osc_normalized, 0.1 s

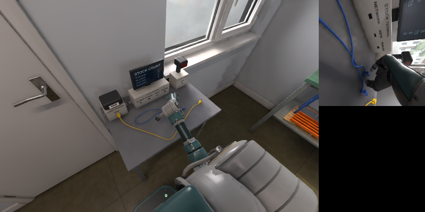R 494 -424 26, -3 -64 -76, 98 -16 10, 14, tips 15 26 125, 15 67 126, 6 43 74, -10 40 65, -21 39 60. Base. Head -33 52. Camera 115 -45 673, 52 -33 -79, -55 -84 0

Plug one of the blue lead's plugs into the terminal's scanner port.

[0.001, -0.006, 0.042, 0.077, -0.019, 0.000, 0.70, 0.000, 0.000, 0.000, 0.000, 0.000, 0.000, 0.000, 0.000, 0.000, 0.000, 0.000, 0.000, 0.000, 0.000, 0.000, 0.000, 0.000, 0.000, 0.000, 0.000]
